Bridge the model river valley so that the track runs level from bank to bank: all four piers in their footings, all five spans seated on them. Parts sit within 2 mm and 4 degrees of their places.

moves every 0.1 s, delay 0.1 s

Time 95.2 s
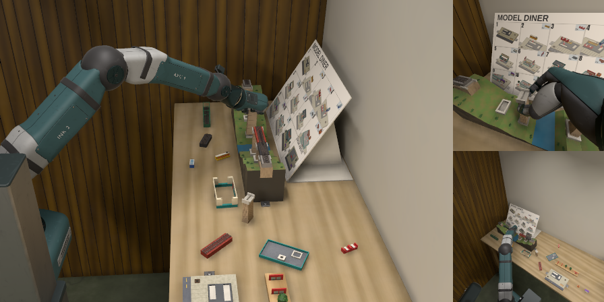C533 R523694606497577564600501503012t515528624i515565625m507545563e436620515

R500501499504501497500
hold
hold
R500502500
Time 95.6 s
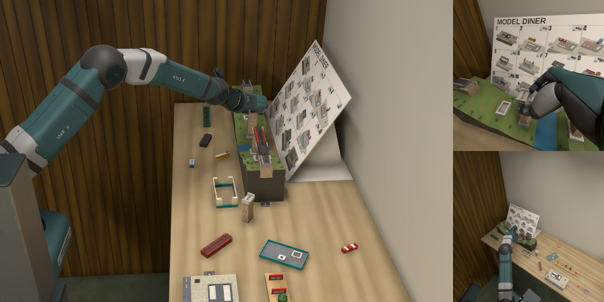C533 R523694606500574567600498502012t515528624i515565625m507545563e436619515

R500503500
R500504500
R500505500
R500505500
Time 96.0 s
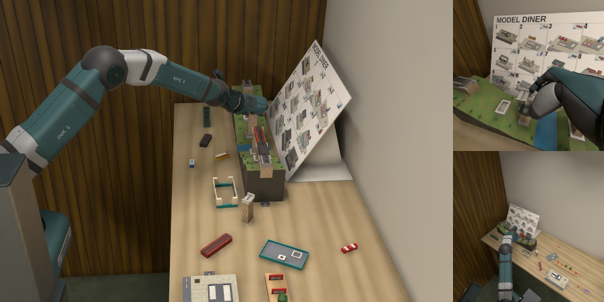C533 R523696606500574567600498502012t515528624i515565625m507545563e436620515

R500504500
hold
hold
R500500500
hold
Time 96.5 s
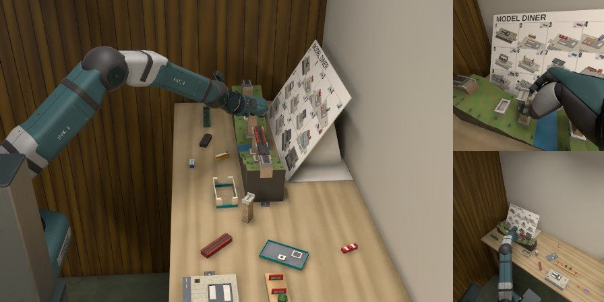C533 R523697606500574567600498502012t516528624i515565625m507545563e436620515

hold
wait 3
R500500501t500505499i501494498
R500499501t500501500i500499500
Rt500498500i500502500
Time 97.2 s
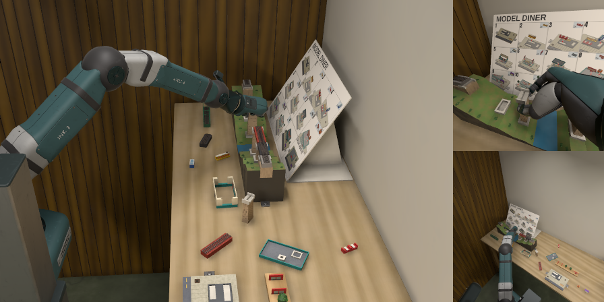C533 R523696606500574567600498502012t516528624i515565625m507545563e436620515

R500496500t500496500i500504500
R500485500t500492500i500508500m500500502
R499473499t500486500i500514500m500499506
R497462492497498498500t500489500m500498507
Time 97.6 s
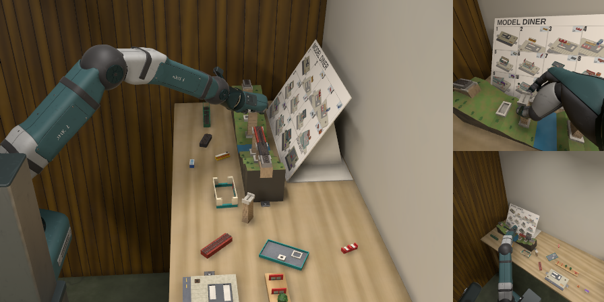C533 R523692606500574567600498502021t515522624i515571625m507545564e436619515

R496457485494496496500t500494500i500507500m500499507
R495469476491494494500i500502500m500500506
R494486468488492492500
R493496465486491492500
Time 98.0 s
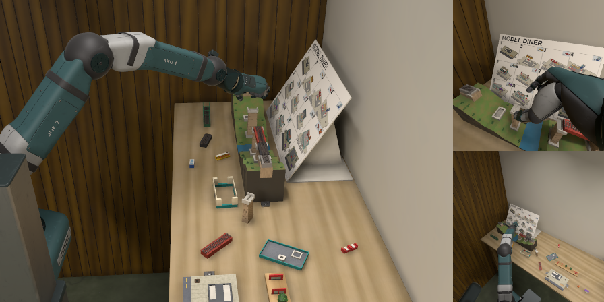C533 R521678598501581559599491509034t515513624i515580625m507543572e431610508

R492498465486491492500
R492499464486491492500
R492500464485491492500
R492500465485491493500
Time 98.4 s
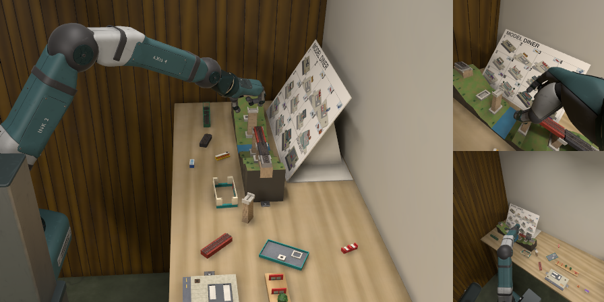C533 R518678582506591542595482525034t515513624i515580625m507544574e426602500

R493499464485491493500
R493499464485491493500
R492499464485491493500
R492500465486491494500
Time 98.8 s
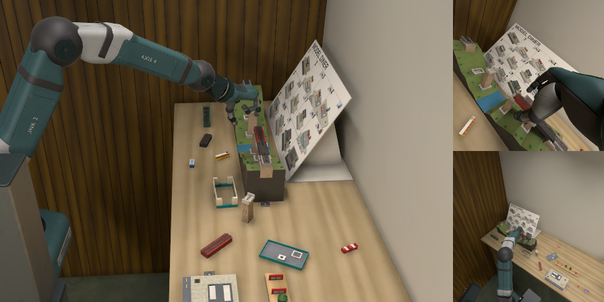C533 R515678565513597523588479543034t515513624i515580625m507544574e420597493

R492500465485491494500
R493500464485490494500
R493500462485490494500
R493500461485491495500
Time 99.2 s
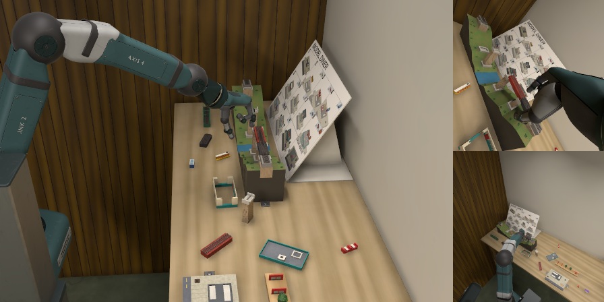C533 R512678549521598504578481559034t515513624i515580625m507544574e414593487

R493501461485491495500
R493501461485490495500
R493503461485491496500
R496512460486492497500
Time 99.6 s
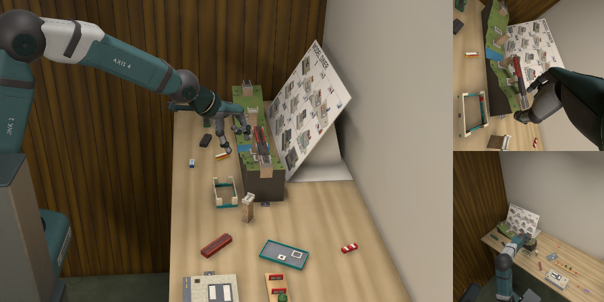C533 R509678532530594486567489573034t515513624i515580625m507544574e408589481

R501522459487494497500
R508531467491498498500
R512535476495501499500
R511530484498502500500
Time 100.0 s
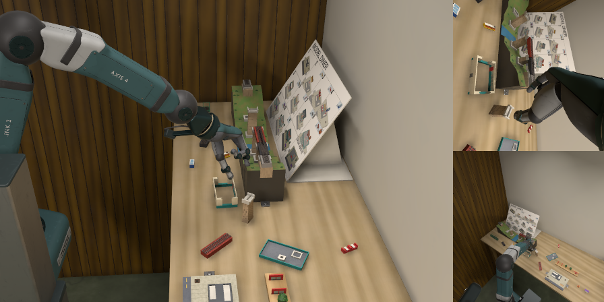C533 R512690516535590473562499578034t515513624i515580625m507544574e412590479

R508522490
R504512495500501500500
R502504498
hold
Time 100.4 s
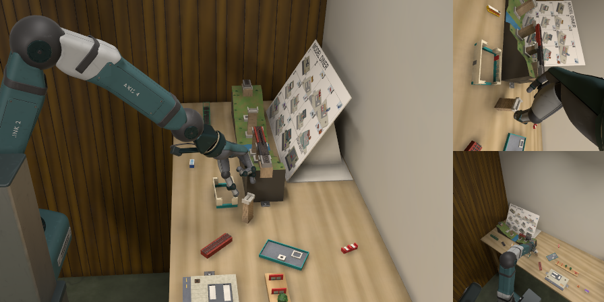C533 R514696514534590472564500577034t515513624i515580625m507544574e416592480

hold
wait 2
R503508496499500500500t500504500i500497500
R506516493499500499500t500508499i500493499m500500498
R507517494499501499500t500503500i500498500m500500501
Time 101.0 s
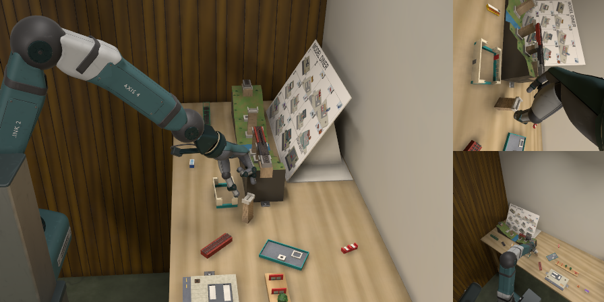C533 R514697513534590472564500577033t515514624i515580625m507544574e417592480

R505512496t500499500
R502506497
hold
R500500500
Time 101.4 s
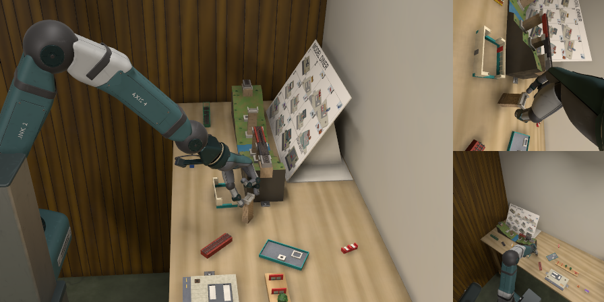C533 R517703511535589471565500576029t515517624i515578625m507544574e421594481

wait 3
Rt500505500i500495500
hold
Ri500495500
Rt500504500i500495500
